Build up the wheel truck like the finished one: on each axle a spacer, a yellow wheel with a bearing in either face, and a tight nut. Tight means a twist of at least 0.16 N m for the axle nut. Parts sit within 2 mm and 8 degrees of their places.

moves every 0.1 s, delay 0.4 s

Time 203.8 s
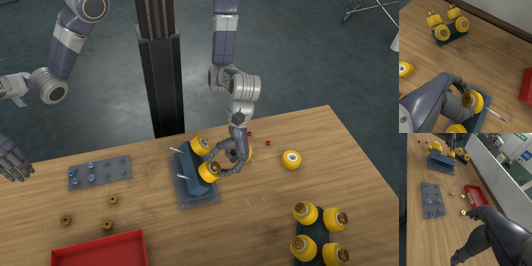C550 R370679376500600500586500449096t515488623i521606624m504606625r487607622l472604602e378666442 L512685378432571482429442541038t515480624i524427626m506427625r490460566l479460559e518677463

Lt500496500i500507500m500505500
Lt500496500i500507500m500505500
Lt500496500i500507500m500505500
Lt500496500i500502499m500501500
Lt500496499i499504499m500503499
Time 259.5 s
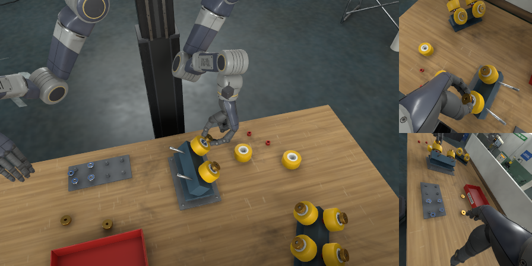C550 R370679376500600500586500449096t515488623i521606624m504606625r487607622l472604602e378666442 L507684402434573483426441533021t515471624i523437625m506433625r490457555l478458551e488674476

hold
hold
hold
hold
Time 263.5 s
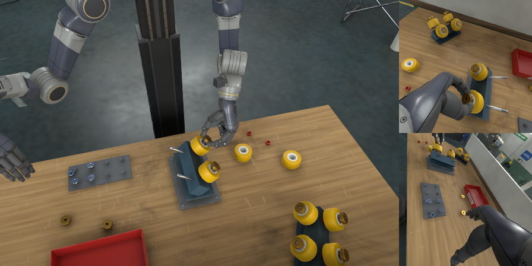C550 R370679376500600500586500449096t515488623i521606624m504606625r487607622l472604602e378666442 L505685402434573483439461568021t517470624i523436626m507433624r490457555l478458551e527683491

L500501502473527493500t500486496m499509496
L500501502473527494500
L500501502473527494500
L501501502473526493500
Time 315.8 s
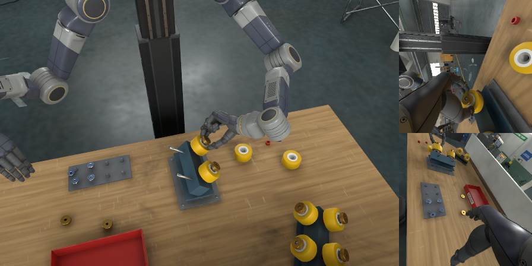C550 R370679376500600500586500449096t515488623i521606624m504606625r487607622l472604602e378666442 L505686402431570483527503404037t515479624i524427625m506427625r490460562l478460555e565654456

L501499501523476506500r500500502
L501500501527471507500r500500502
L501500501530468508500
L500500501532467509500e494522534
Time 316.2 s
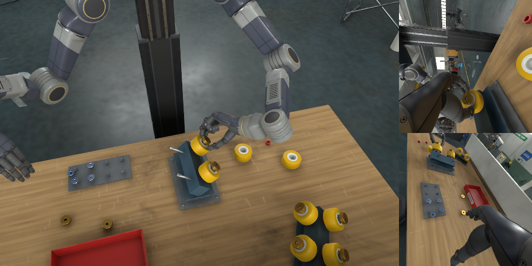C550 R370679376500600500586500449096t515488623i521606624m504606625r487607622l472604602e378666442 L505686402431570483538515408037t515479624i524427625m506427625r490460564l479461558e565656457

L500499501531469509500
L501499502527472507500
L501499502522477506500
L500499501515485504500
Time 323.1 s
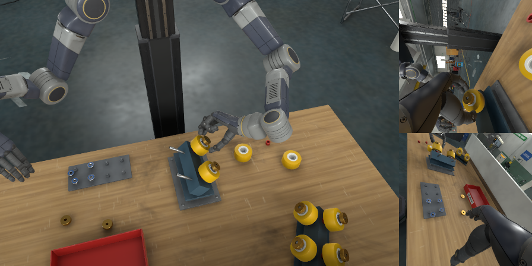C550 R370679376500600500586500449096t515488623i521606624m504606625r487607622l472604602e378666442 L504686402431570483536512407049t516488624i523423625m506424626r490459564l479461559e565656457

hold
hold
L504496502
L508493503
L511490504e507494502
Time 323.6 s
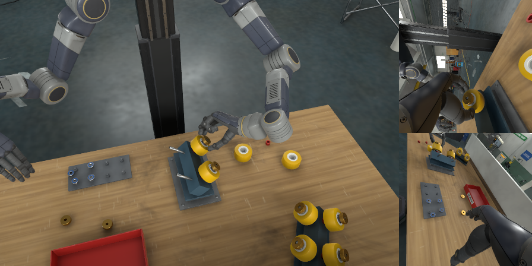C550 R370679376500600500586500449096t515488623i521606624m504606625r487607622l472604602e378666442 L504686402431570483536513407044t515483624i523424625m506424626r490459566l479461559e565656457

L511489504500499500500
L510491504501496499500
L509493505501493498500t500501500i500499500m500499499
L510493504501490496500
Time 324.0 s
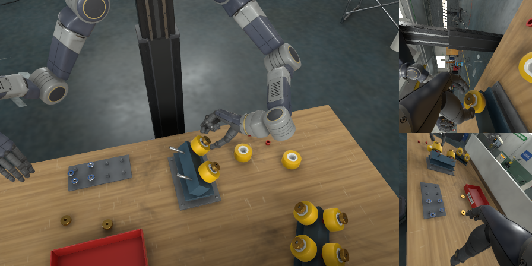C550 R370679376500600500586500449096t515488623i521606624m504606625r487607622l472604602e378666442 L507683403431570483536513407044t515483624i523424625m506424626r490459566l479461559e567655458

L512493504502488496500m500499500
L514493504503487496500
L516493503503486496500t500501500m500499500
L516495502503485496500e508500516
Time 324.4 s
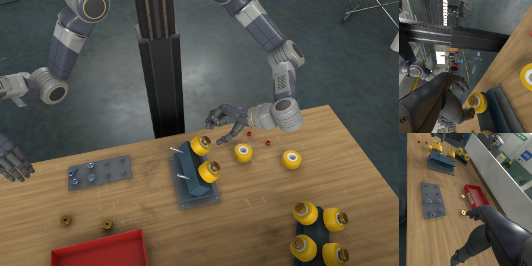C550 R370679376500600500586500449096t515488623i521606624m504606625r487607622l472604602e378666442 L512680404436573477546512412045t515483624i523423625m506424625r490459566l479461559e570655463

L515496501503484496500i500499500
L515497501503484496500
L515497500503484497500t500501500m500499500
L516498500504484498500
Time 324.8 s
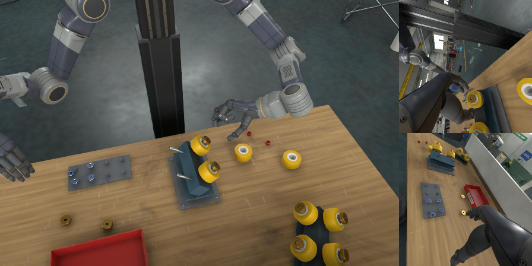C550 R370679376500600500586500449096t515488623i521606624m504606625r487607622l472604602e378666442 L518677404445577469562513422046t515484624i524423625m506423625r490459566l479461559e572656468

L518499501504483498500i500499500
L518499501503483498500
L518498501503484498500t500501500m500499500e503501515
L519498501504484498500
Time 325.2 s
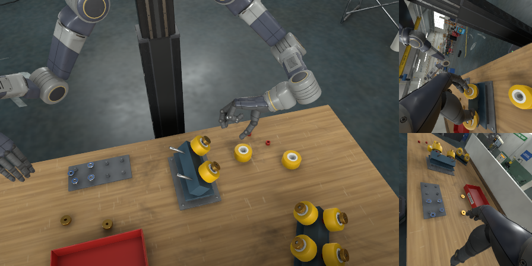C550 R370679376500600500586500449096t515488623i521606624m504606625r487607622l472604602e378666442 L525676403458582461580512441047t515484624i524422625m506422625r490459566l479461559e574657476

L521499501503483499500i500499500
L521499502503483500500
L522498502503483500500
L522499502503483500500
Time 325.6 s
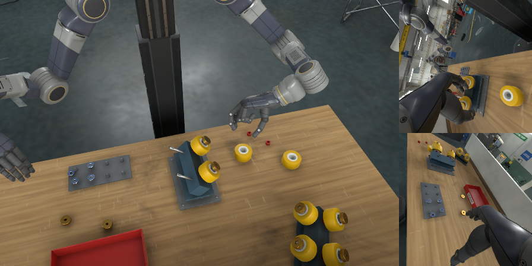C550 R370679376500600500586500449096t515488623i521606624m504606625r487607622l472604602e378666442 L535676403473586456594512467049t515485624i524421625m506421625r490459566l479461559e575659484

L523500503503483500500t500501500i500499500m500499500e500501514
L523499504503484500500
L524498505503484501500
L525499504503483501500
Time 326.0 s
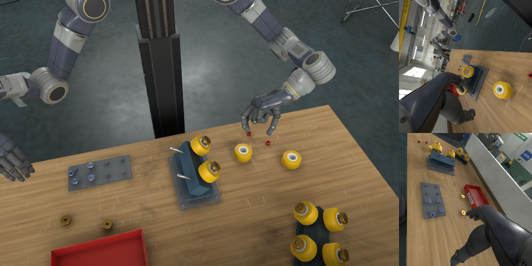C550 R370679376500600500586500449096t515488623i521606624m504606625r487607622l472604602e378666442 L544676403484588455599513490050t515485624i524421625m506421625r490459566l479461559e574661490

L525500504503483501500t501501500m500499500
L524501505502483501500
L524501507502483502500i500499500
L524500507502483502500t500501500e497501512
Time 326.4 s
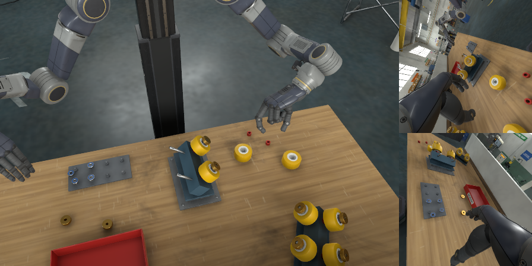C550 R370679376500600500586500449096t515488623i521606624m504606625r487607622l472604602e378666442 L556676405496590457597514520051t514486624i524420625m506420625r490459566l479461559e573662497

L524501507502483502500
L525502507502484502500
L527502506502484503500m500499500
L527503506502483503500
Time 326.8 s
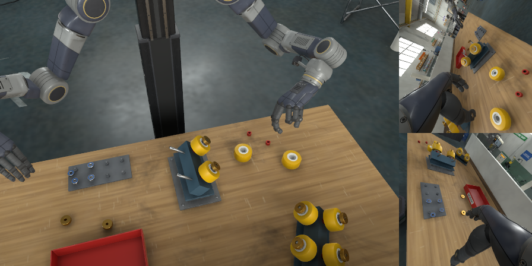C550 R370679376500600500586500449096t515488623i521606624m504606625r487607622l472604602e378666442 L567676407504592460588516545053t515487624i524419625m506419625r490459566l479461559e571664502

L523504507501484502500
L513502505500490501500
L504500502
hold
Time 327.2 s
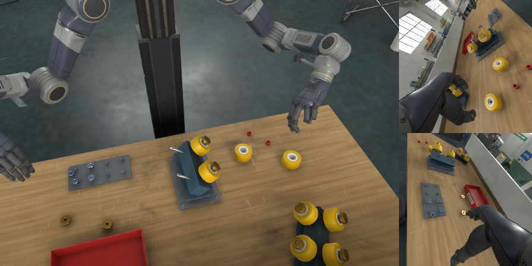C550 R370679376500600500586500449096t515488623i521606624m504606625r487607622l472604602e378666442 L579678410509593465573517566054t515487624i524419625m506419625r490459566l479461559e569665506

hold
hold
hold
L499499501
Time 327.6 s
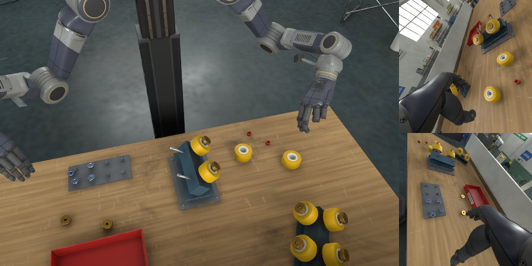C550 R370679376500600500586500449096t515488623i521606624m504606625r487607622l472604602e378666442 L583678410512593466566518573054t515487624i524419625m506418625r490459566l479461559e567666507

hold
L499499501
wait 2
L511501505501493502500t500501500i500499500
L523501509501486503500e498500507
L527501511501483503500
L527502513501483503500i500499500m500499500
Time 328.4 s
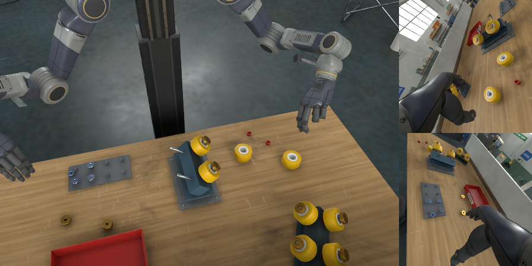C550 R370679376500600500586500449096t515488623i521606624m504606625r487607622l472604602e378666442 L583678410512593466566518573054t515487624i524419625m506418625r490459566l479461559e567666507

L525503513500483503500
L524503514500483503500t500501500
L525503515500483504500
L525504515500483504500e495502507
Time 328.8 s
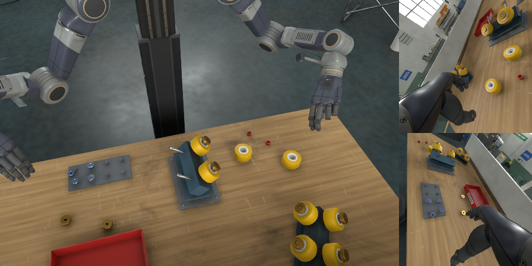C550 R370679376500600500586500449096t515488623i521606624m504606625r487607622l472604602e378666442 L594679415514595471547519586055t515488624i524418625m506418625r490459566l479461559e566667510

L525505516500483503500
L524504517500483503500t500501500i500499500e490507500
L524504517499483503500e487511492
L524505517499484503500m500499500e488510491
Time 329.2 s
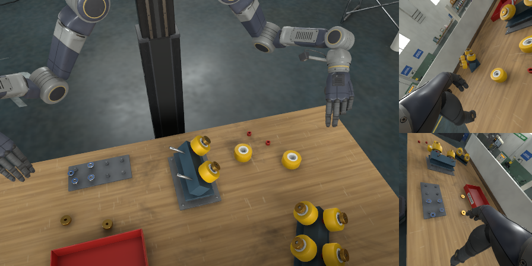C550 R370679376500600500586500449096t515488623i521606624m504606625r487607622l472604602e378666442 L605681421516596475521521595056t515489624i524418625m506417625r490459566l479461559e562668513

L523504519499484503500e489508491
L523503521499483503500
L522505521499483503500e492506495
L522505522499483503500t500501500i500499500e491507491
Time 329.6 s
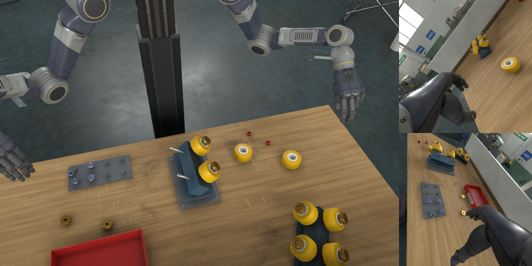C550 R370679376500600500586500449096t515488623i521606624m504606625r487607622l472604602e378666442 L616683428517596478495523597057t515489624i524417625m506417625r490459566l479461559e557672511

L521507522499483503500
L521507522499483503500m500499500
L521507524498483502500
L520506525498483502500e492505493
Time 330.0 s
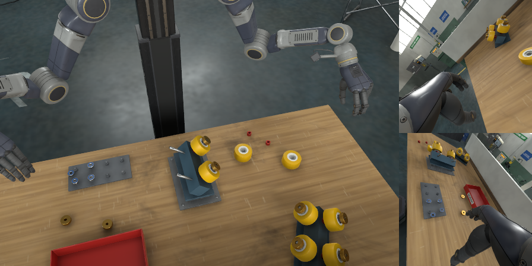C550 R370679376500600500586500449096t515488623i521606624m504606625r487607622l472604602e378666442 L626685438517597481469524592058t515490624i524417625m506417625r490459566l479461559e553675508

L517507526498484502500
L515507526498484502500t500501500i500499500
L515506528498483502500
L515507528498483502500m500499500
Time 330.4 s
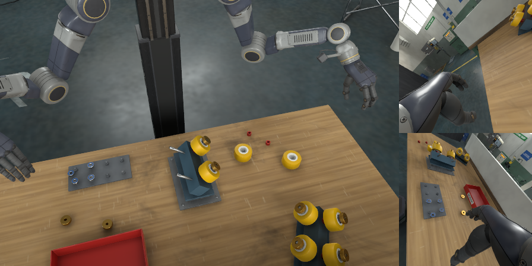C550 R370679376500600500586500449096t515488623i521606624m504606625r487607622l472604602e378666442 L636688448518597483445524580059t515490624i524416625m506416625r490459566l479461559e550677506

L513508527498483502500
L512508527498484501500
L510507526498485501500
L508505526498487501500t500501500e494503493
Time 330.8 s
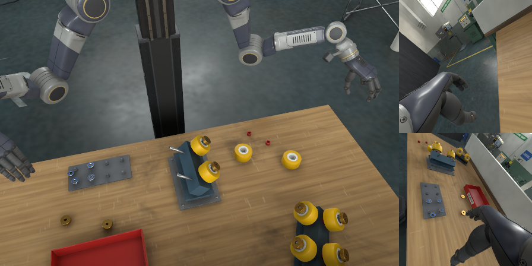C550 R370679376500600500586500449096t515488623i521606624m504606625r487607622l472604602e378666442 L643692460518597484425524562060t515491624i524415625m506416625r490459566l479461559e548678506

L506504523498488501500
L505504519498490501500
L505503517499492500500
L504502514500493500500
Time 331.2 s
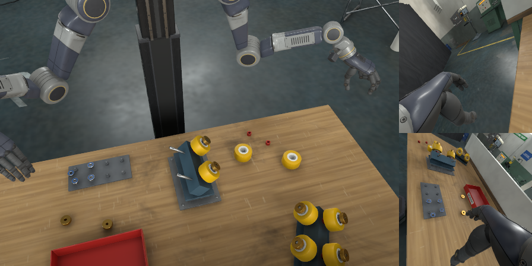C550 R370679376500600500586500449096t515488623i521606624m504606625r487607622l472604602e378666442 L647695472520597485413524543061t515491624i524415625m506415625r490459566l479461559e545679504

L503502511500495500500
L502501508499496500500
L500501505
hold
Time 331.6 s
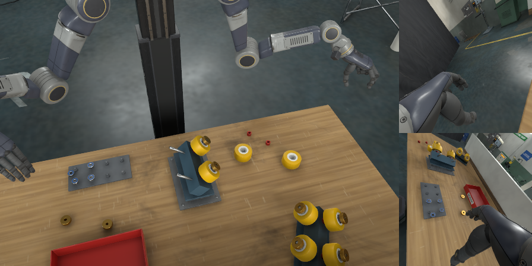C550 R370679376500600500586500449096t515488623i521606624m504606625r487607622l472604602e378666442 L650697479521597486408524530062t515492624i524415625m506415625r490459566l479461559e544680503

L500499501
hold
hold
hold
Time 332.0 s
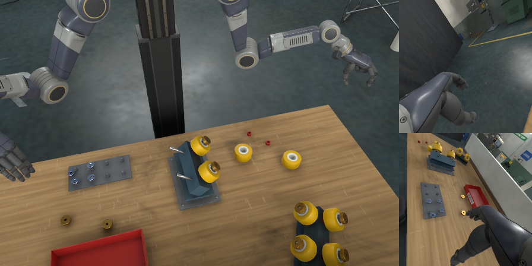C550 R370679376500600500586500449096t515488623i521606624m504606625r487607622l472604602e378666442 L650697481521597486407524526062t515492624i524415625m506415625r490459566l479461559e543680503

B500504500
B500516500
B500530500
B500537500
B500534501
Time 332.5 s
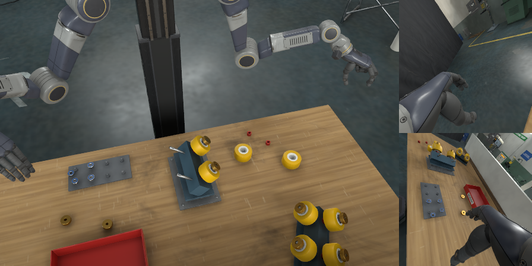C550 R370679376500600500586500449096t515488623i521606624m504606625r487607622l472604602e379666442 L650697481521597486407524526062t515492624i524415625m506415625r490459566l479461559e544680503

B500520501
hold
R489505498500500499500
Lr500501501
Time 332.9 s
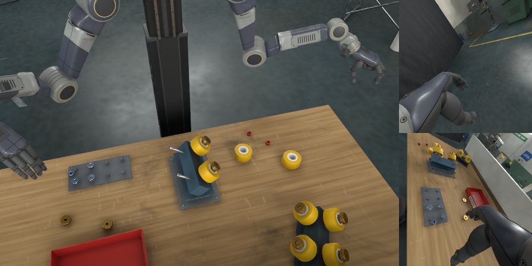C550 R380679379501600500586500449096t515488623i521606624m504606625r487607622l472604602e389666445 L660697484521597486407524526062t515492624i524415625m506415625r490459566l479461559e554680506

hold
hold
hold
hold
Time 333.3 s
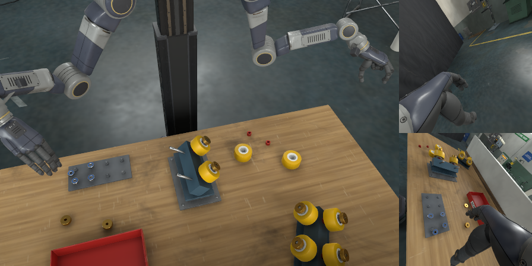C550 R385679380500600500586500449096t515488623i521606624m504606625r487607622l472604602e393666446 L665696485522597486407525526062t515492624i524415625m506415625r490459566l479461559e558680507

hold
hold
hold
Rm500498500
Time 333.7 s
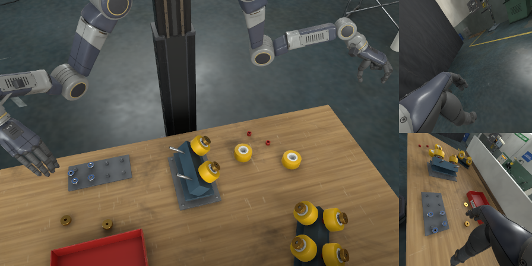C550 R386679380500600500586500449096t515488623i521606624m504606625r487607622l472604602e394666446 L666697485521597486407524526062t515492624i524415625m506415625r490460567l479461559e559680507

Ri498500500m500481499r500489501l500498501
Ri496500500m500456485r500458494l502476507
Ri495500500m502444462r502436467l506446496
Rm502458456r503448447l507438468
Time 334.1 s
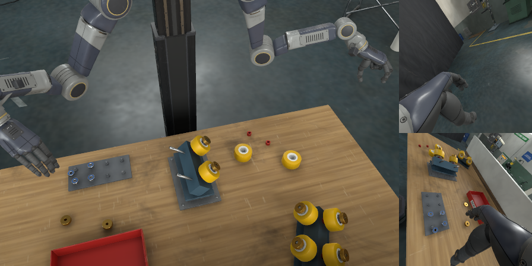C550 R385679380500600500586500449096t515488623i521606624m504606625r487607622l472604602e394666446 L665697485521597486407524526062t515492624i524415625m506415625r490460567l479461559e559680507

Ri498500500m502481468r502476453l504461454
Rl502488462
Rm500498493r500500493
Rm500500495r500500498
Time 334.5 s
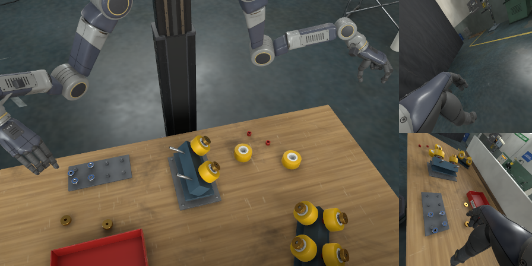C550 R386679380500600500586500449076t515488623i517605624m505553601r488551604l476564606e394666446 L666697485521597486407524526062t515492624i524415625m506415625r490460567l479461559e559680507

R503498502r500500498l500500498
R506495502e499500502
R511492503e497500504
R514490504e496500506
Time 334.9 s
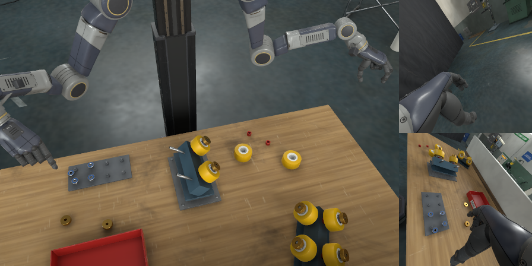C550 R386679380500600500586500449071t515488623i516605624m506543577r490540568l479539561e394666446 L666697485521597486407524526062t515492624i524415625m506415625r490460567l479461559e559680507

R519488506e495500507
R523487507e494499509
R528486509e494499511
R533486512e495500511
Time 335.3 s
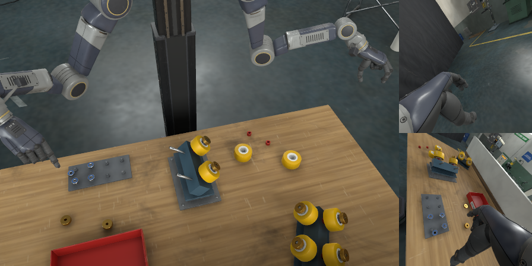C550 R388677380500600500586500449072t515488623i516605624m506544574r490540566l478539560e393666447 L665697485521597486407524526062t515492624i524415625m506415625r490460567l479461559e559680507

R537485514e493499511
R540485514e490496511
R542486514e487492509
R543488515e485490508
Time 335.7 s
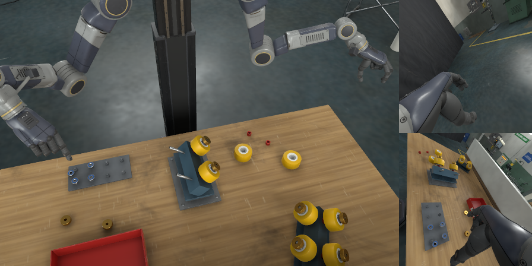C550 R401671384499600500586500449072t515488623i516605624m506544574r490540566l478539560e390666452 L666697485521597486407524526062t515492624i524415625m506415625r490460567l479461559e559680507

R544491515e487489504
R544493515t500501500i500499500
R544494515t500505502i500495502e504501491
R545495514t500520504i500481504m500500498r500500498l501500498
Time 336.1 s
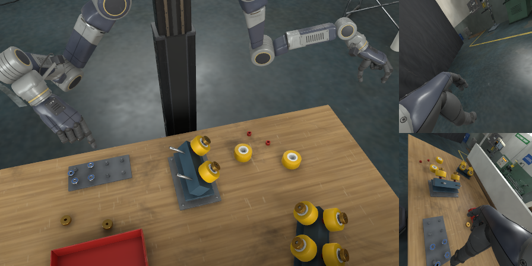C550 R419664390499600500586500449072t515488623i516606624m506544574r490540566l478539560e385663456 L666697485521597486407524526062t515492624i524415625m506415625r490460567l479461559e559680507

R545496514t500504501i500496501m501500500r501500500l501500500
R545498515r500500501
R545499515t500498500i500502500m500500501r500500501e510498478
R546500514t500517502i500482502m500500498r500501498l500500498
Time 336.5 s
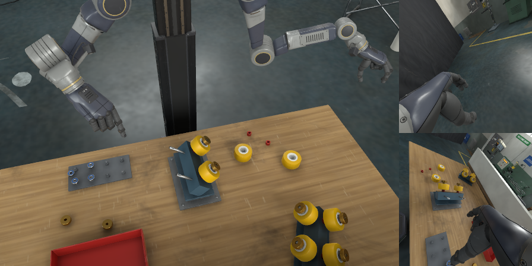C550 R437662395500600500586500449069t515489623i516604624m506544574r490540566l478539560e384662454 L666697485521597486407524526062t515492624i524415625m506415625r490460567l479461559e559680507

R546501514t500503500i500496500m499500500r500501500l500500499
R546502515r500500501l500499500
R546504517t500494498i500508498l500500501
R546507519i500501499m500500501
